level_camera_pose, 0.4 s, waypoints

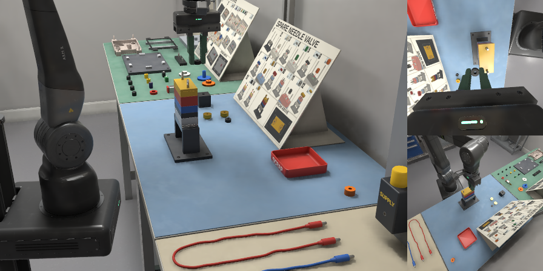R -21 356 1266, 0 100 0, -97 0 -25, 18. Base. Camera 598, -1 41 91, 100 1 0
R495589566500600500403500475018 B500500500

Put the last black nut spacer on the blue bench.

R502596586500600500403500475015
